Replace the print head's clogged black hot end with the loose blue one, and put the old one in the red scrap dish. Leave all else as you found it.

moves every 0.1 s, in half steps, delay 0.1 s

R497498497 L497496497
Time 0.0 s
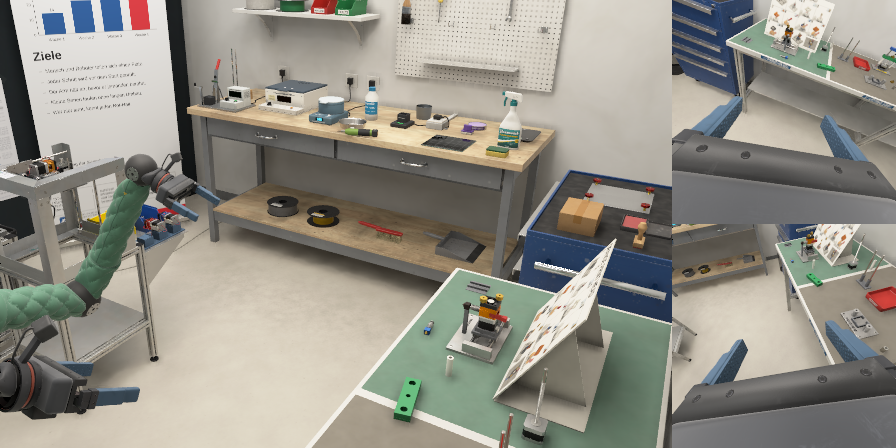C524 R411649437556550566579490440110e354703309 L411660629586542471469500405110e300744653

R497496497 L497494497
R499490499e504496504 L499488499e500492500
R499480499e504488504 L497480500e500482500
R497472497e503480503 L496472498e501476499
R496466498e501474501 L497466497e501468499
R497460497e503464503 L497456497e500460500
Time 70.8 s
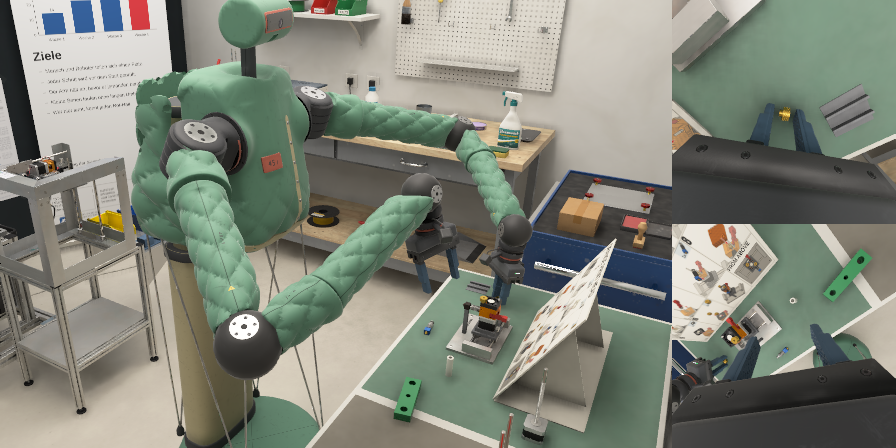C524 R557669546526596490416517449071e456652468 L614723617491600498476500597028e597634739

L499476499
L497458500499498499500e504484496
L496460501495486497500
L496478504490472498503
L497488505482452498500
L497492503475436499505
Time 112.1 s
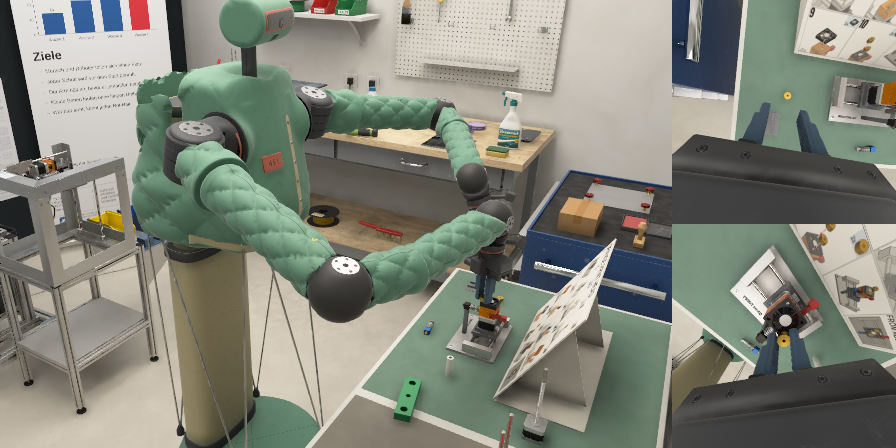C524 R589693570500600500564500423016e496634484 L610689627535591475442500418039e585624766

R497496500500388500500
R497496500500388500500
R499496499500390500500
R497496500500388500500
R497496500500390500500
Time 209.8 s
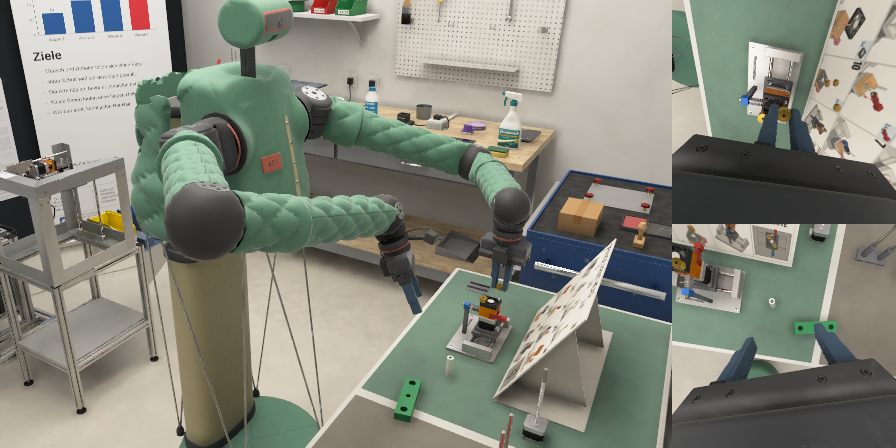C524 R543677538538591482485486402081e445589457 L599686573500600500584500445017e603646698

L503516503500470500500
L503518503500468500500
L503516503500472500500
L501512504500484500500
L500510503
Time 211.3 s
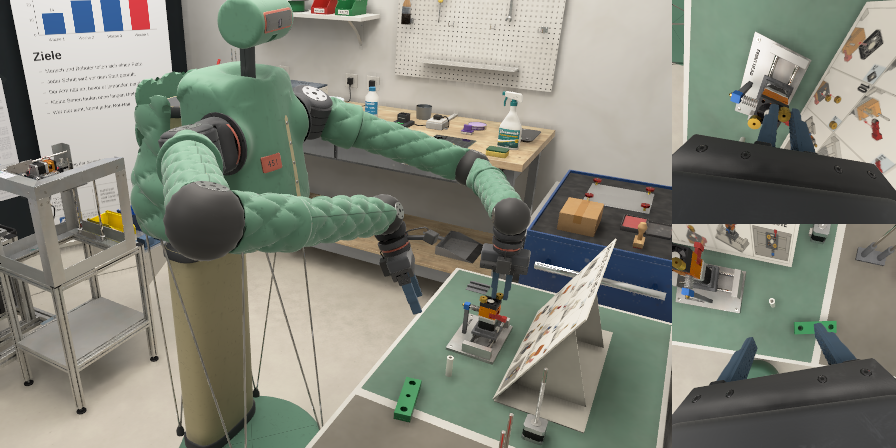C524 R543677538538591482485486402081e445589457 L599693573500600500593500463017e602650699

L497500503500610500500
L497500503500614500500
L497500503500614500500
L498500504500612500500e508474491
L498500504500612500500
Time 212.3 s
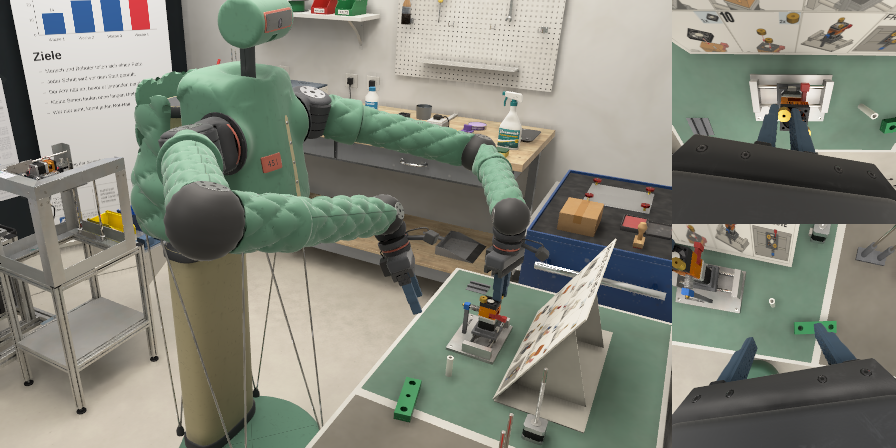C524 R543677538538591482485486402081e445588457 L599693573500600500423500436017e605638699

L500500503500610500500
L500500503500610500500e505480490
L497500503500610500500
L497500503500610500500
L500500503501612501500
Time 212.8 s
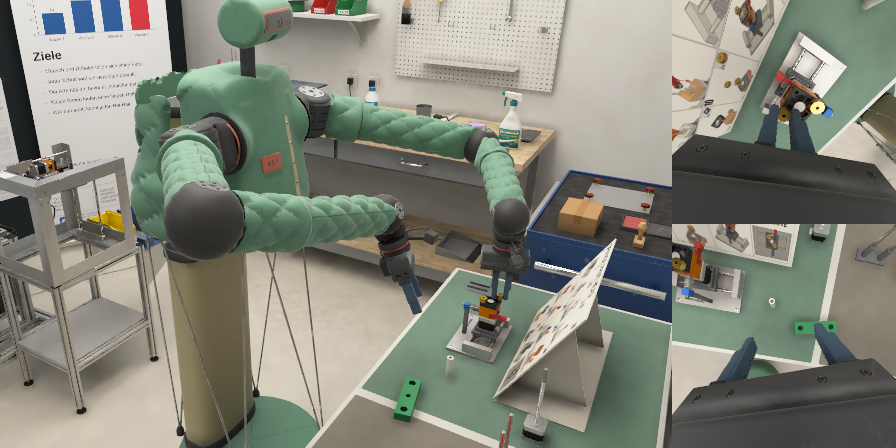C524 R543677538538591482485486402081e445588457 L599693573501600500406501533017e607632699

L500500503501614501500
L497498503500610500500
L497498503500612500500
L500498503500614500500
L499498501500612500500e504482486
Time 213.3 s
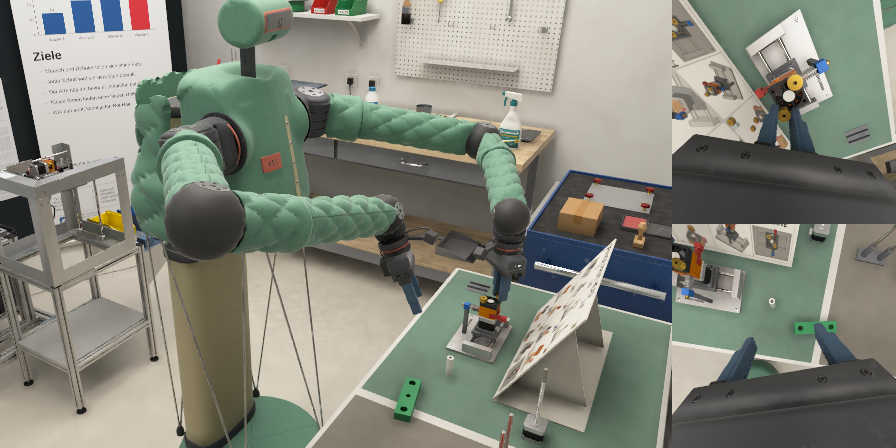C524 R543677538538591482485486402081e445588457 L599693573500600500481500598017e607628699

L499498501500614500500
L499498501500610500500
L499498501500612500500
L498498504500614500500
L498498504500612500500
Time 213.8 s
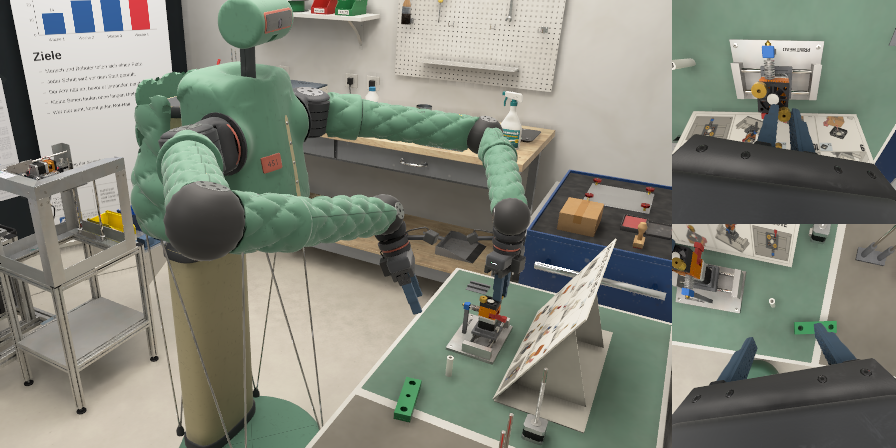C524 R543677538538591482485486402081e445589457 L599693573500600500576500566017e608623698

L499498501501600499510
L499498501501562499500
L499498501500524500500
hold
L499496501500492500500
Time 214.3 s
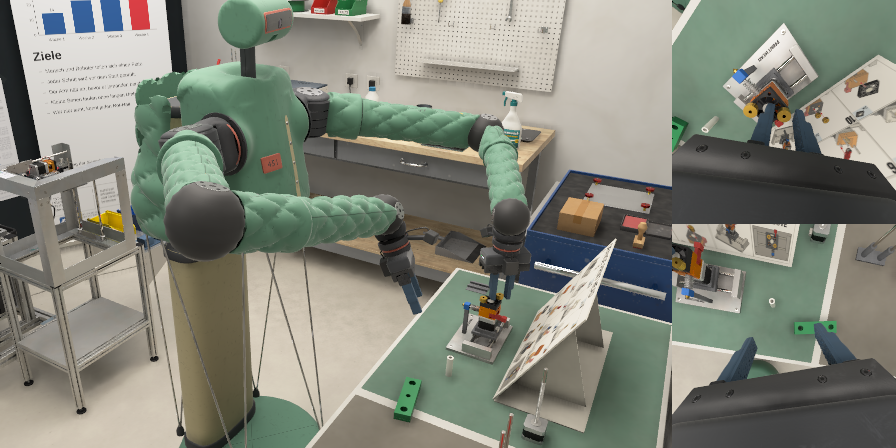C524 R543677538538591482485486402081e445589457 L599693573500600500599500512027e608622698

L499496501500454500500
L499498501500414500500e499510490
L498498504500394500500
L498496504500388500500
L500498503500386500500
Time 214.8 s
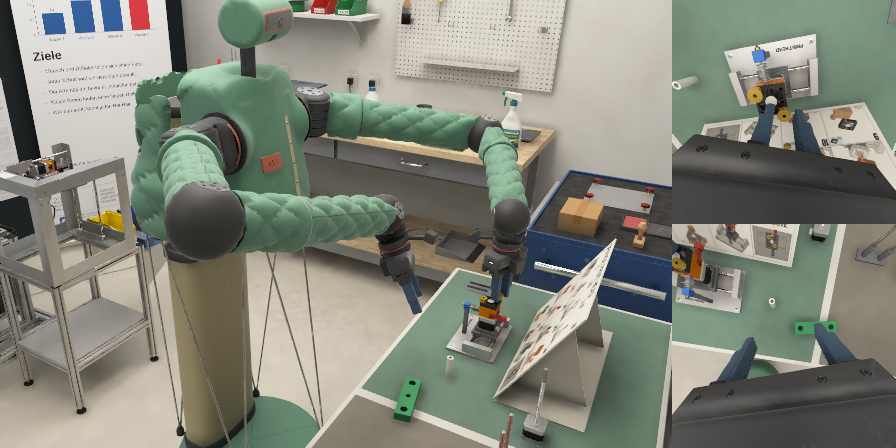C524 R543677538538591482485486402081e445588457 L599693573500600500572500569027e608623698

L499498501500388500500
L499498501499386499500
L499496501499390499500
L497498503500388500500e498516491
L499496501500388500500
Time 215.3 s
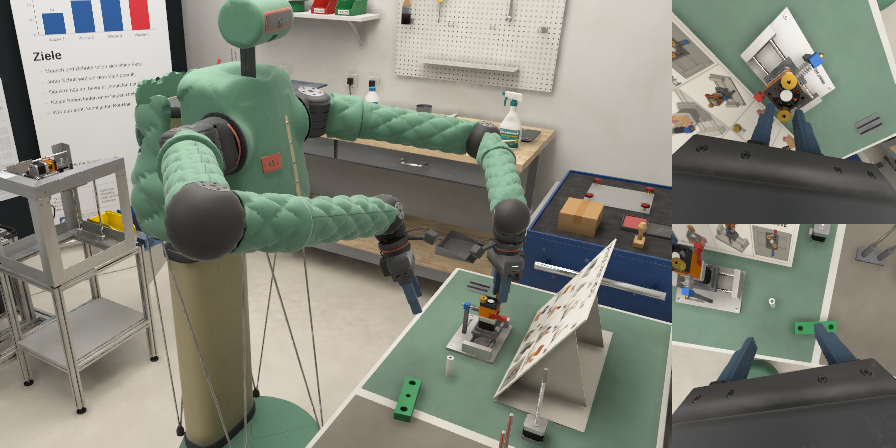C524 R543677538538591482485486402081e445588457 L599693573500600500477500597027e607627699

L499496501500388500500
L499498501500388500500
L500498503499388499500
L500498503499390499500
L497498503500386500500e496522490
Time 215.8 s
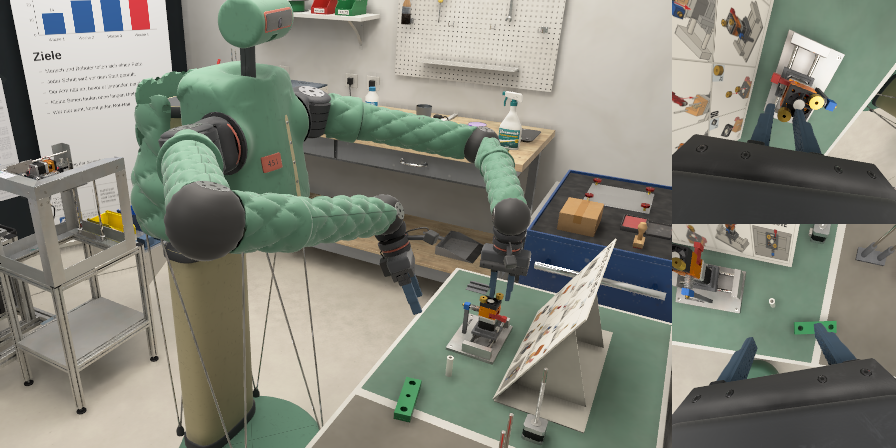C524 R543677538538591482485486402081e445588457 L600693573500600500405500530027e607632699

L497498503500386500500
L499496501500390500500
L499496501500390500500
L499498501501386499500
L500498503500388497500e496518490
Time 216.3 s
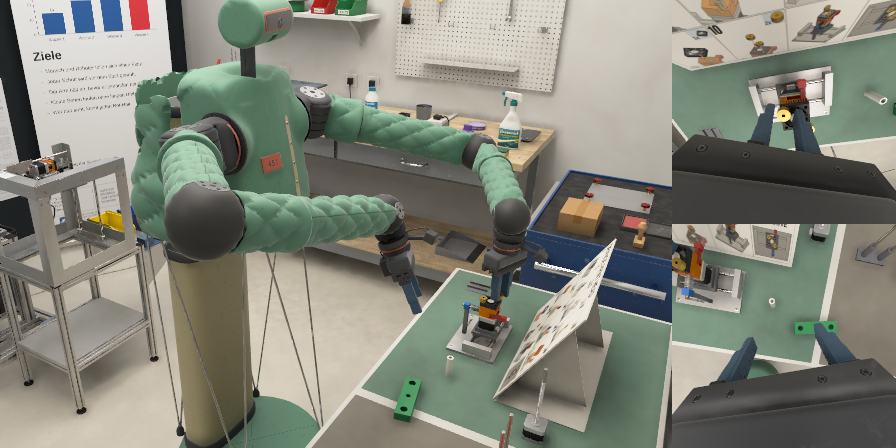C524 R543677538538591482485486402081e445588457 L599693573500600500426500433027e606637699

L500498503499386499500
L498498504500390500500
L497498503500388500500
L499496501500386500500
L499498501500386500500
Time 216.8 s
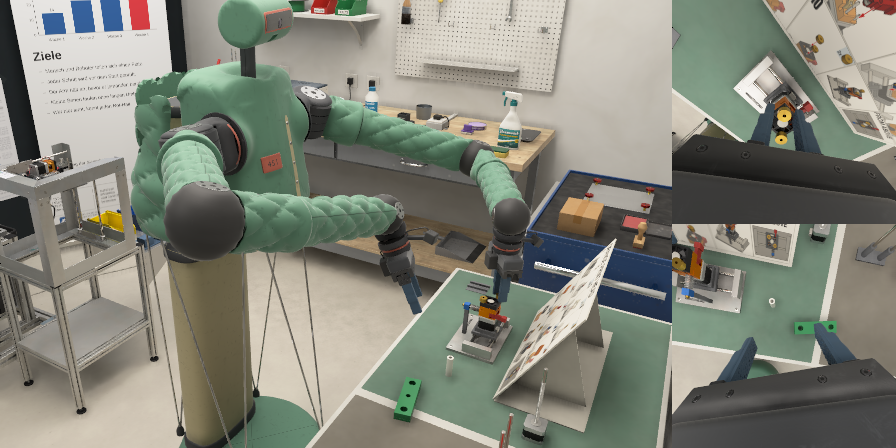C524 R543677538538591482485486402081e445588457 L599693573500600500522500402027e604642699

L499498501500390500495
L499498501500388500500e493524490
L499496501499398499500
L499496501501436499495
L497498503
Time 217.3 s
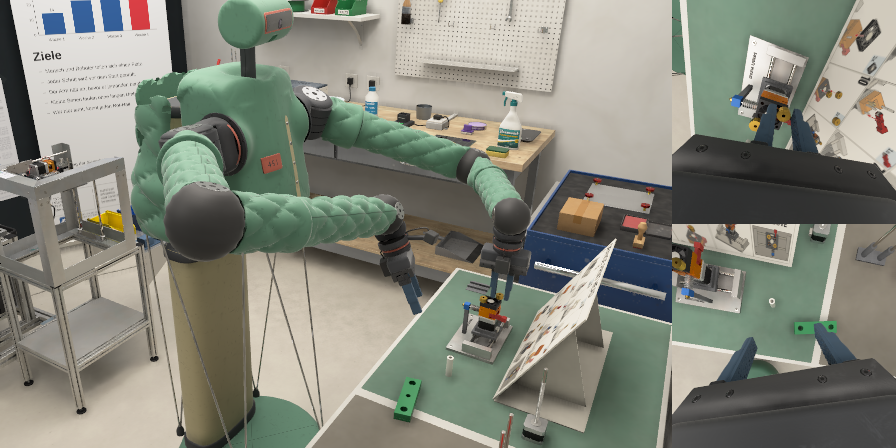C524 R543677538538591482485486402081e445589457 L599693573500600500593500463018e602649699

L499498501500498500495
hold
L499498501500500500495
hold
L499498501499500499504
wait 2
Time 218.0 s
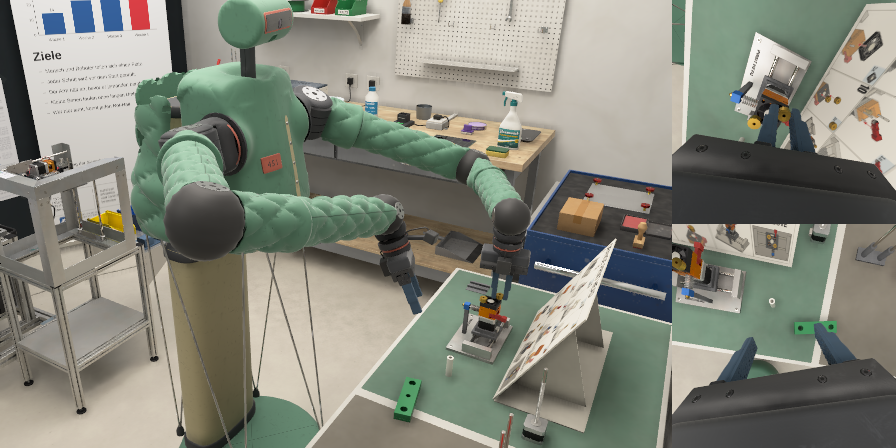C524 R543677538538591482485486402081e445589457 L599693573500600501594500467017e602649698

L500498503500546500500
L499498501499592501500
L497498503500610500500
L497498503500612500500
L500498503500612500500
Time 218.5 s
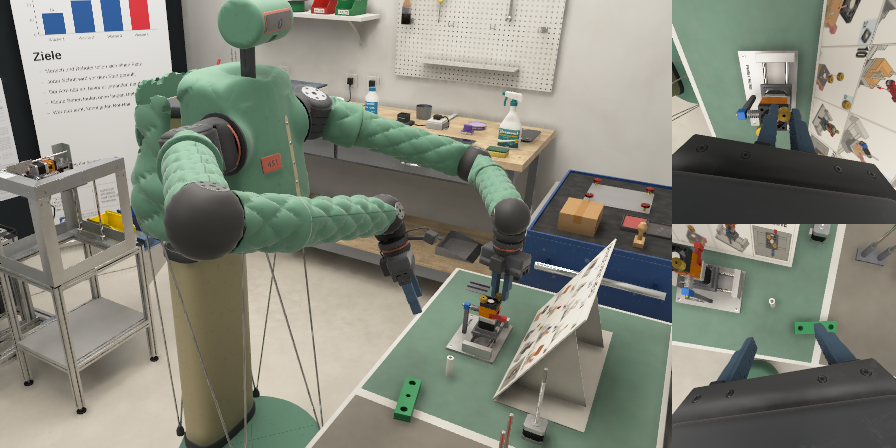C524 R543677538538591482485486402081e445589457 L599693573500600500564500423017e603646699

L500498503500612500500
L500498503500610500500e508472491
L500498503500612500500
L500498503500614500500
L499498501500612500500
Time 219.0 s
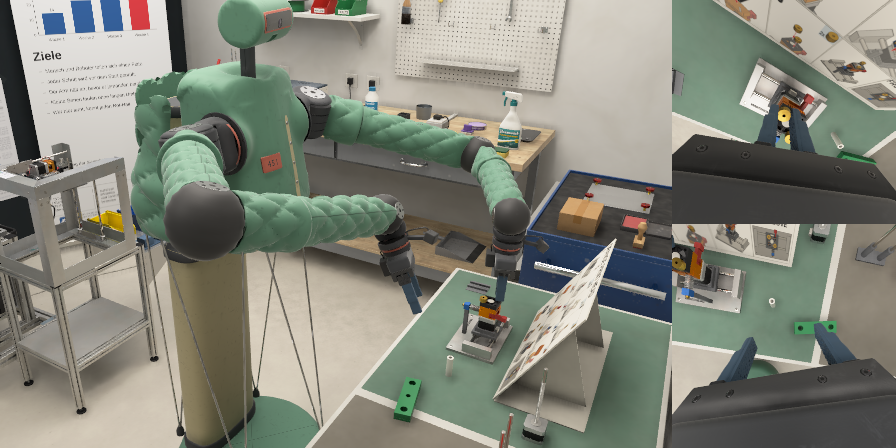C524 R543677538538591482485486402081e445588457 L599693573500600500467500406017e605639699

L499498501500614500500
L499498501500612500500
L499498501500612500500
L498498504500614500500
L497498503500610500500
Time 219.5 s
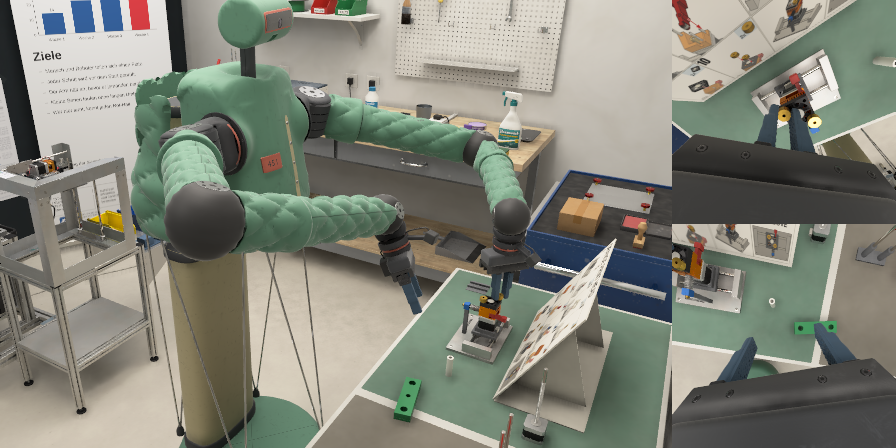C524 R543677538538591482485486402081e445589457 L599693573500600500402500482017e606634699

L499498501500610500500
L499498501500612500500e505478488
L497498503500612500500
L497498503501610499500
L499498501501614499500
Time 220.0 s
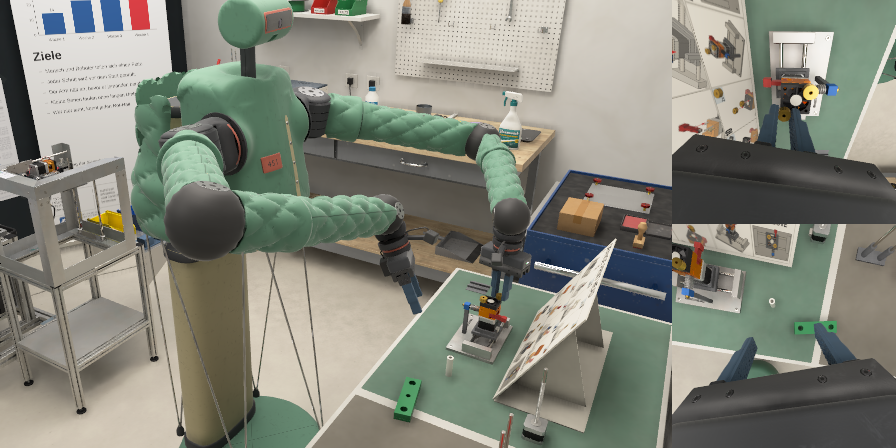C524 R543677538538591482485486402081e445589457 L599693573500600500434500575017e607629699

L499498501501614501500
L499498501501612501500
L497498503500612500500
L497498503500612500500
L499498501501614501500
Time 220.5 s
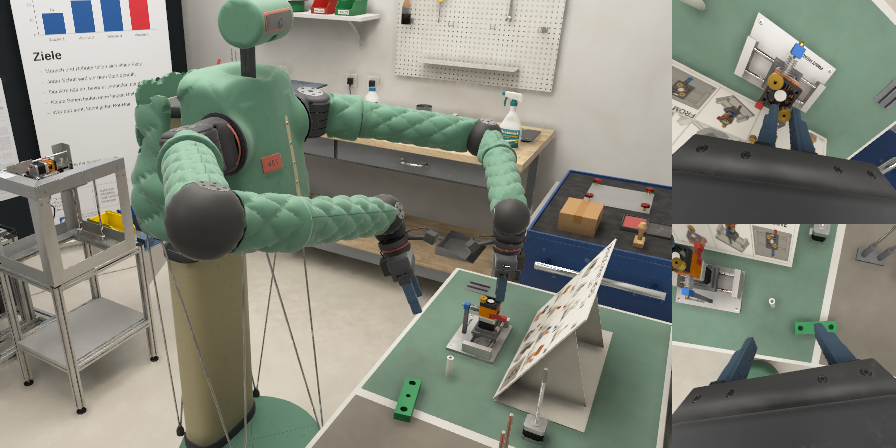C524 R543677538538591482485486402081e445589457 L599693573500600500532500595017e608625698

L499498501501612501500
L497498503500612500500e502486487
L498498504500600500510
L500498503500564500500
hold
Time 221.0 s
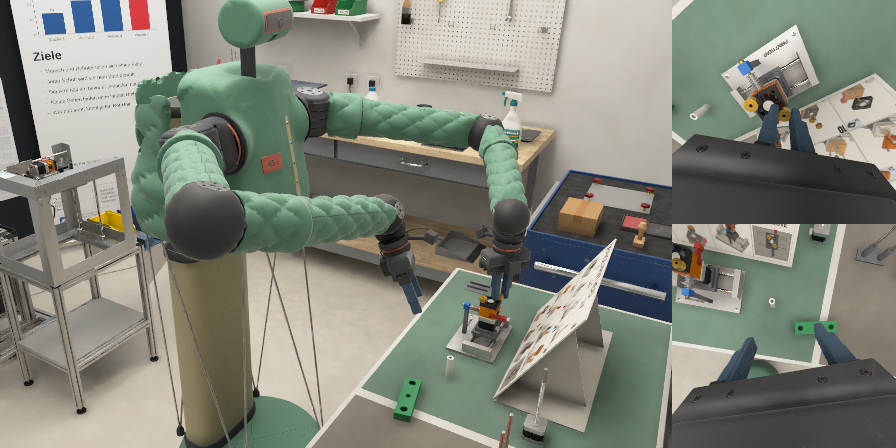C524 R543677538538591482485486402081e445588457 L599693573500600500598500522023e608621698

L499496501500504500500
L497496503500492500500
L499496501500454500500
L499496501500414500500
L499498501500394500500
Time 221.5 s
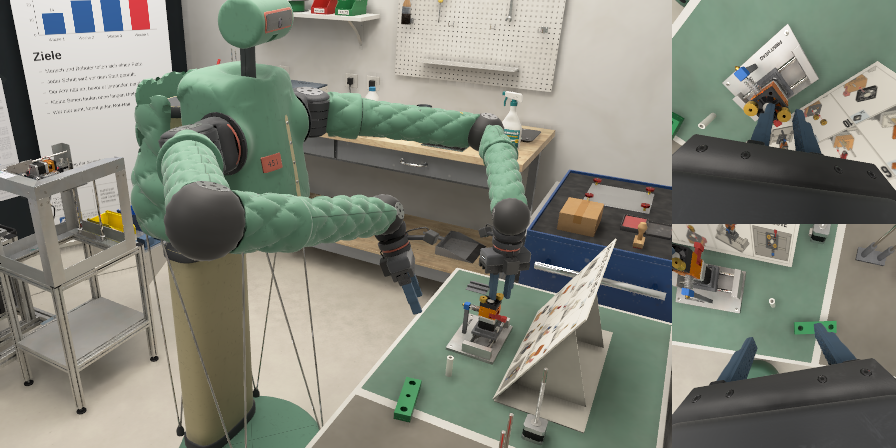C524 R543677538538591482485486402081e445588457 L599693573500600500597500525027e608621698

L500498503500388500500
L500498503500386500500
L497498503499386499500e499512493
L499496501499390499500
L499496501500388500500
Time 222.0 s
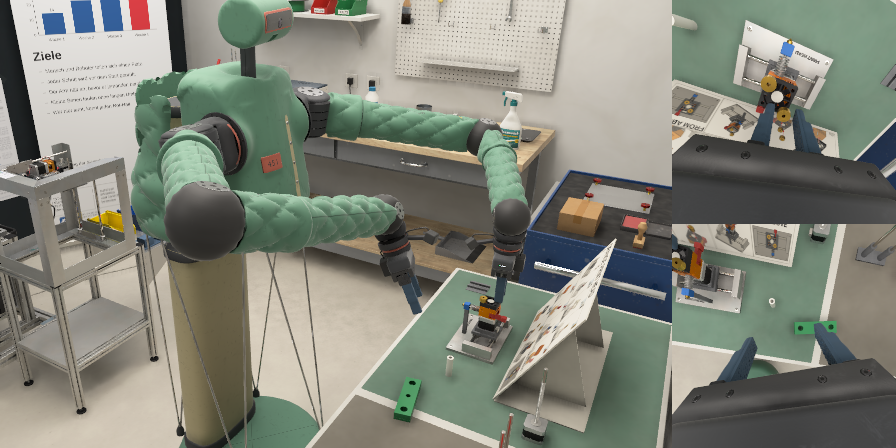C524 R543677538538591482485486402081e445589457 L599693573500600500529500596027e608625698

L499498501500388500500
L497498503500386500500
L500498503500390500500
L500496503499388499500
L497498503499388499500
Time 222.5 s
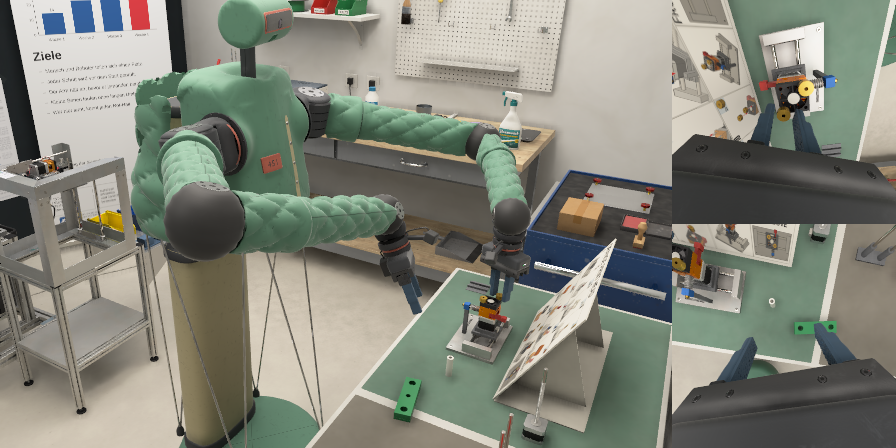C524 R543677538538591482485486402081e445589457 L600693573500600500432500574027e607629699

L497498503500388500500
L499498501500390500500e496520490
L499498501500386500500
L499498501500388500500
L499498501500388500500
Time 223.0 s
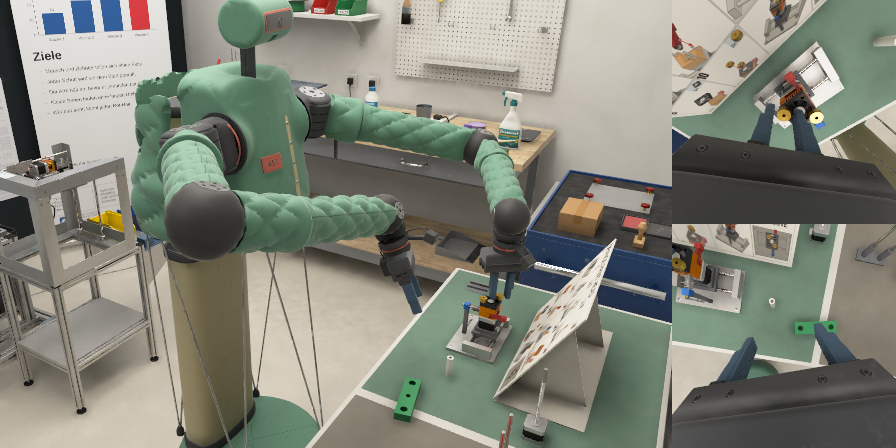C524 R543677538538591482485486402081e445588457 L599693573500600500402500478027e606634699

L499496501501388499500e496520490
L500496503501390499500
L500496503499388499500
L497498503499386499500
L499498501500388500500
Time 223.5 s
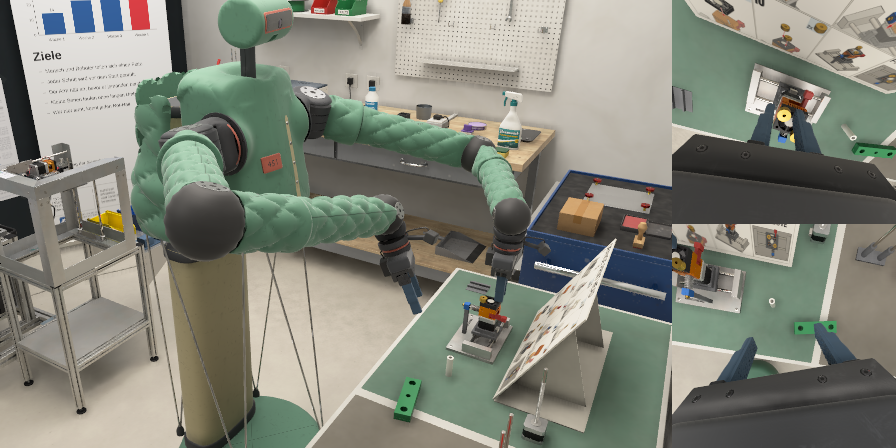C524 R543677538538591482485486402081e445589457 L599693573500600500469500405027e605640699

L499498501500390500500
L500498503500390500500e493522490
L499498501500388500495
L499498501500390500500
L497500503501398499500
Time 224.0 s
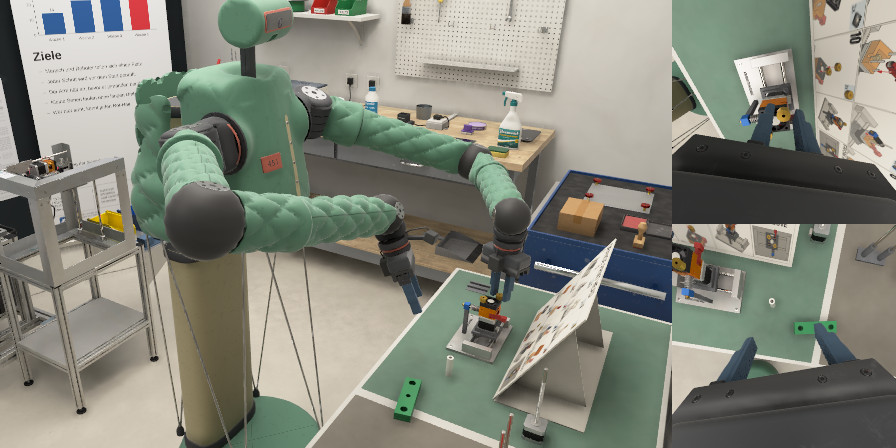C524 R543677538538591482485486402081e445588457 L600693573500600500567500426027e603646699

L499496501500434500495
L497496503500476500500
L499496501500496500495
hold
L499496501500502500495
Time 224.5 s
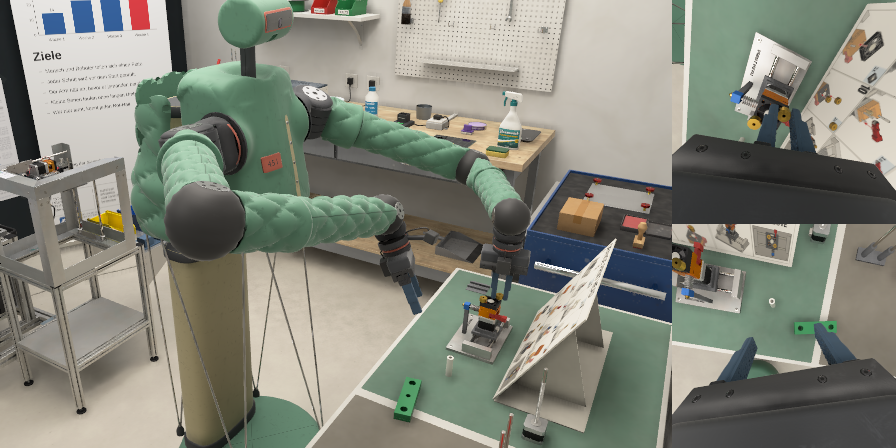C524 R543677538538591482485486402081e445588457 L599693573500600501594500467017e602650698

L499496501499502499504
hold
L500498503500500500500
hold
hold
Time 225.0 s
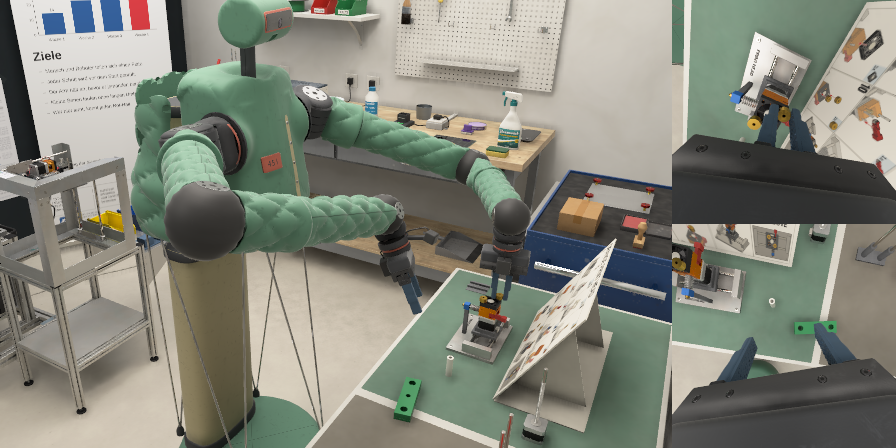C524 R543677538538591482485486402081e445588457 L599693573500600500594500466017e602650698

L497496503500544500500
L497496503500590500500
L499496501500608500500
L499496501500608500500e509472492
L499496501500612500500
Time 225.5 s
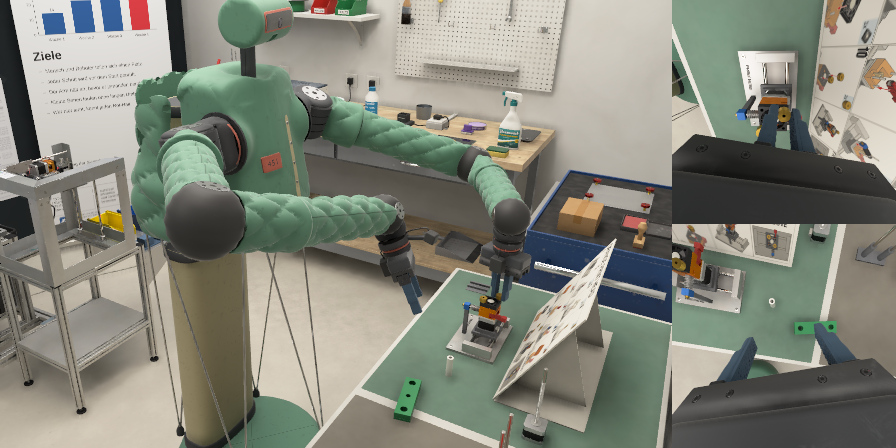C524 R543677538538591482485486402081e445588457 L599693573500600500564500423017e603646699

L498496504500614500500
L498496504500614500500
L499498501500614500500
L499496501500610500500
L499496501500612500500
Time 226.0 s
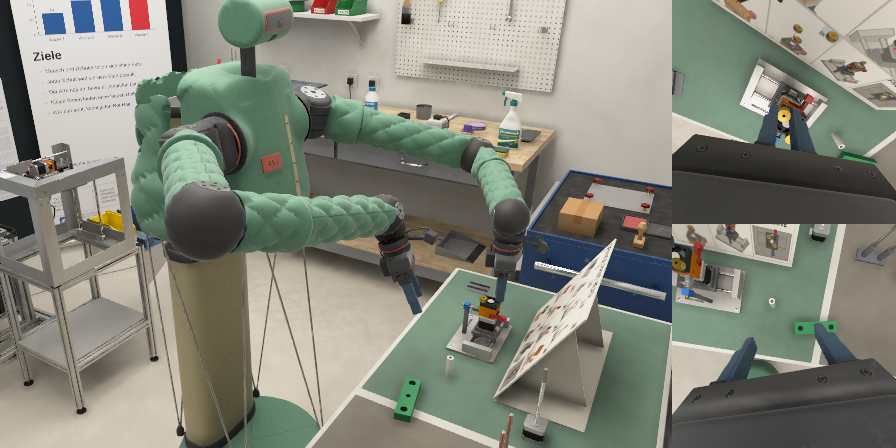C524 R543677538538591482485486402081e445588457 L599693573500600500466500406017e605639699

L498496504501610501500
L498496504500612500500e506476489
L499496501500614500500
L499496501500612500500
L499496501500610500500
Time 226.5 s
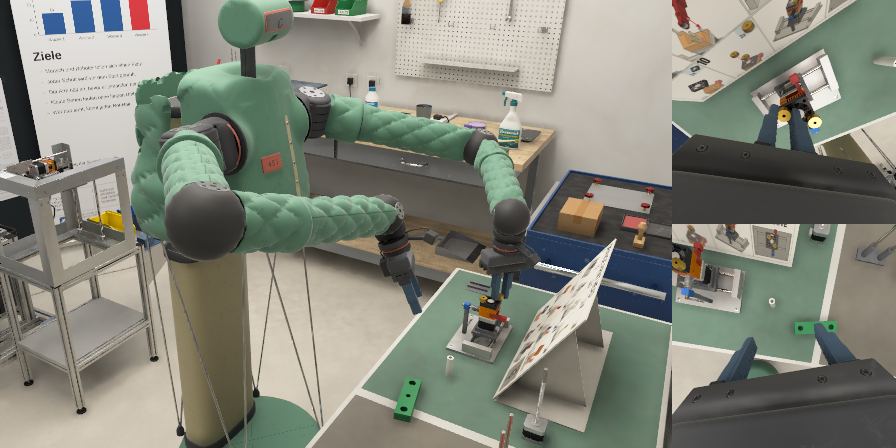C524 R543677538538591482485486402081e445589457 L599693573500600500402500482017e606633699

L499498501500610500500
L499496501500610500500
L500496503500610500500
L500496503500610500500
L497496503500614500500
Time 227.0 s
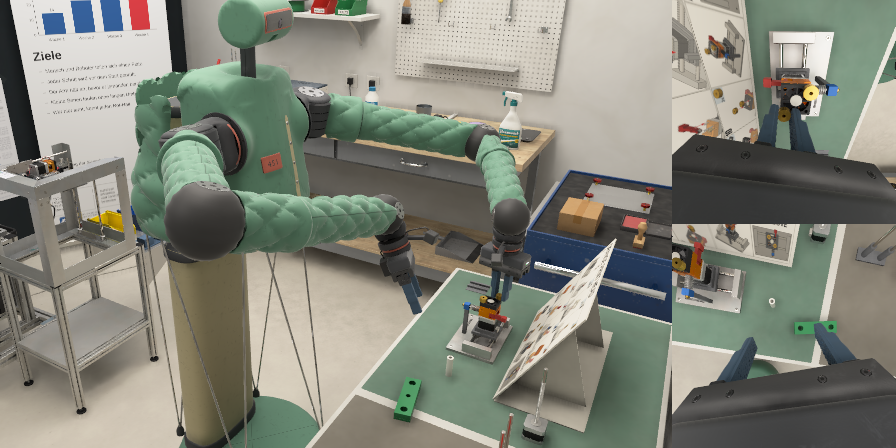C524 R543677538538591482485486402081e445589457 L599693573500600500434500575017e607629699

L497496503501612499500e504482486
L499496501501610501500
L500498503501612501500
L500498503500612500500
L499496501500612500500
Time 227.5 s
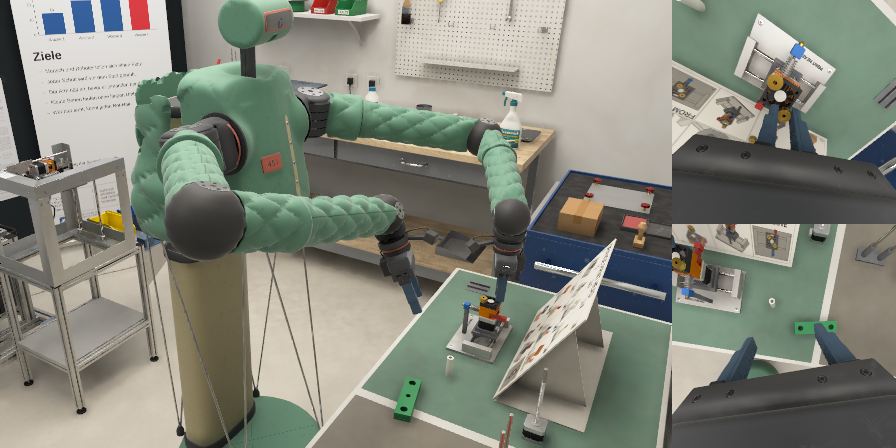C524 R543677538538591482485486402081e445588457 L599693573500600500533500595017e608625698

L499496501501610499500
L499496501500610500500e502488487
L498496504500602500510
L498496504500566500500
hold
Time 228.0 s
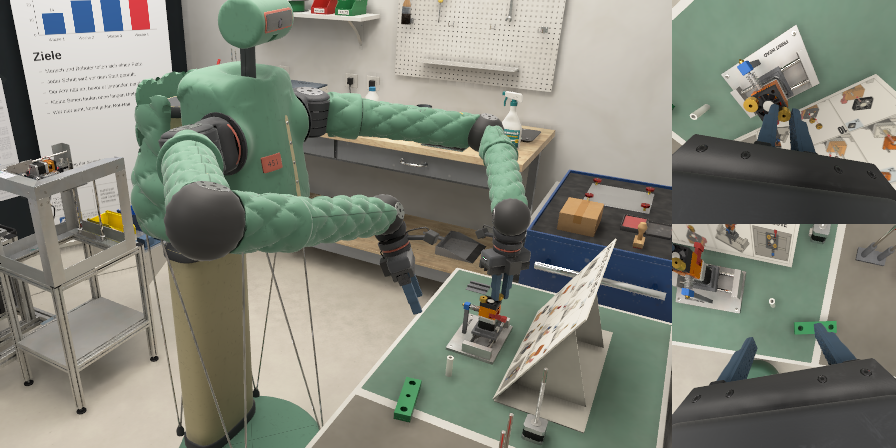C524 R543677538538591482485486402081e445588457 L599693573500600500598500522017e608621698

L499498501
L499498501500492500500
L499498501500454500500
L499496501499414499500
L499498501499394499500
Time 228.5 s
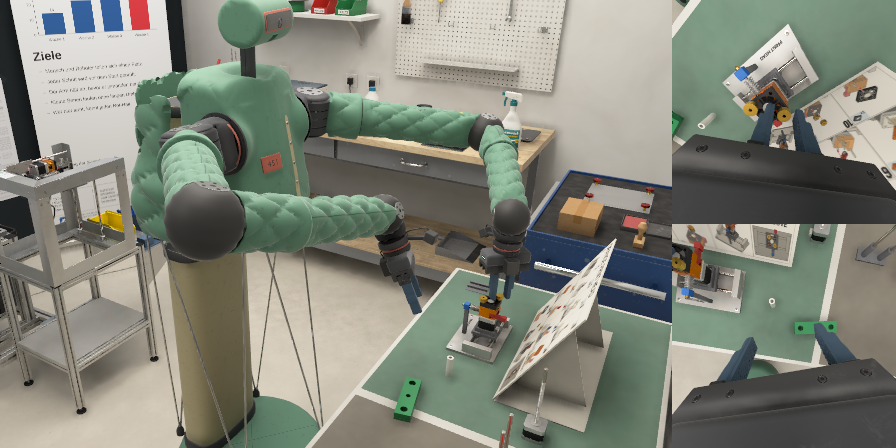C524 R543677538538591482485486402081e445588457 L599693573500600500597500526027e608621698

L500498503500388500500e499512493
L500498503500386500500
L499496501500388500500
L497498503500388500500
L499498501499388499500
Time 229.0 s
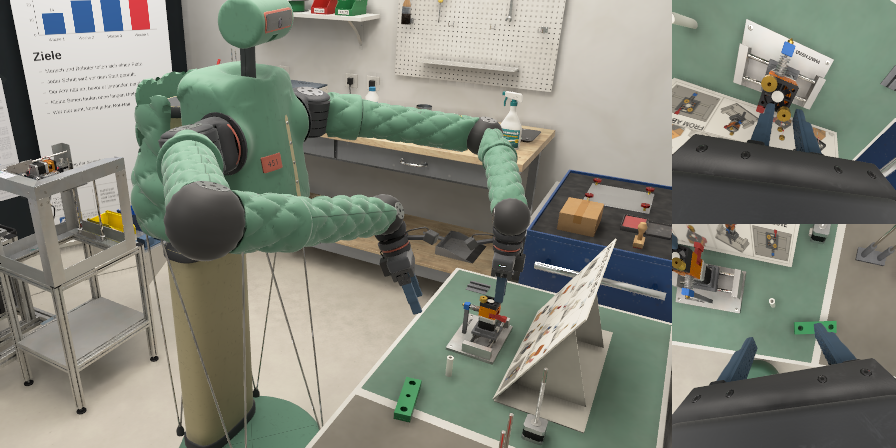C524 R543677538538591482485486402081e445588457 L599693573500600500528500596027e608624698

L499496501499386499500
L497498503500388500500
L500498503500390500500
L499498501500388500500e498516491
L499498501499388499500
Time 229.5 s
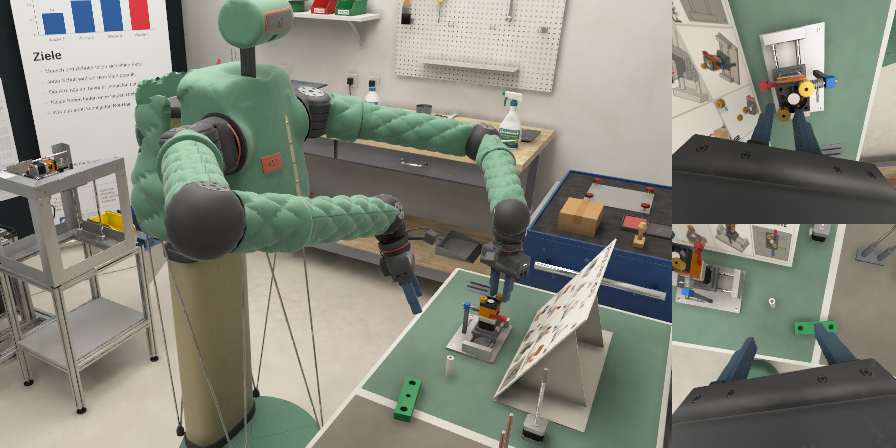C524 R543677538538591482485486402081e445588457 L599693573500600501432500573027e607630699

L499496501499388499500
L498496504500390500500
L498496504500388500500
L499498501500388500500
L499498501500388500500
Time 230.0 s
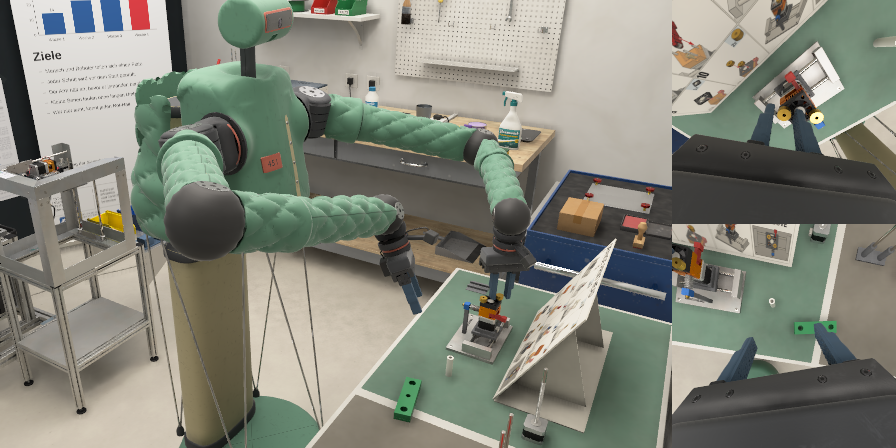C524 R543677538538591482485486402081e445588457 L599693573500600500403500478027e606634699

L499498501499390499500e496518490
L499498501500388497500
L499496501500390500500
L497498503500390500500
L498498504500390500500
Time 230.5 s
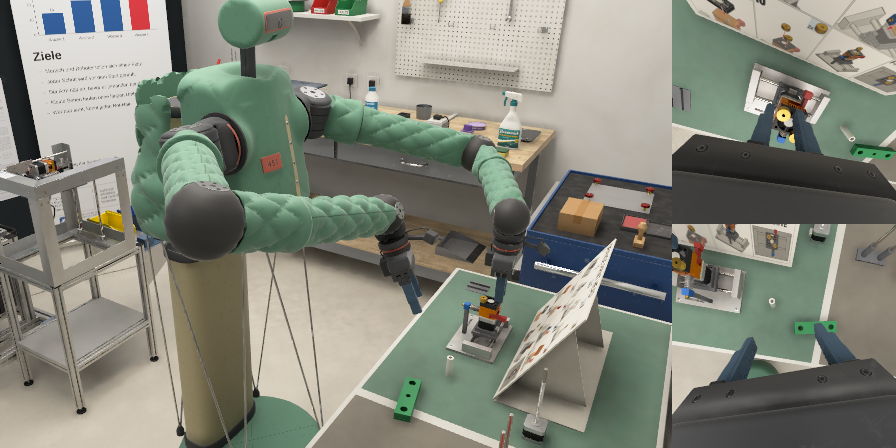C524 R543677538538591482485486402081e445588457 L599693573500600500471500404027e605639699

L500496503500388500500
L500498503500386500500
L499498501501386499495
L499498501501390499500e494522487
L499498501499398499500
